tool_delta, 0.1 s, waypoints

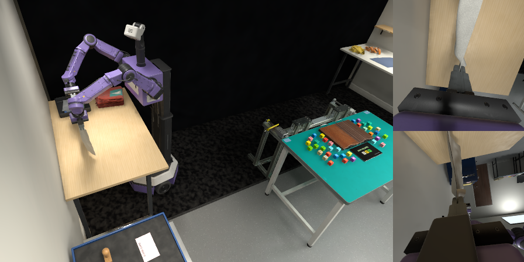R -743 1093 1483, 41 41 -81, 89 1 45, 2. L -623 1100 1247, -9 98 18, 89 0 45, 2. Base. Camera 2219, 5 65 76, 100 -8 0

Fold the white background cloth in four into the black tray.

R499501499500500500498 L500501500500501500498 B501500500
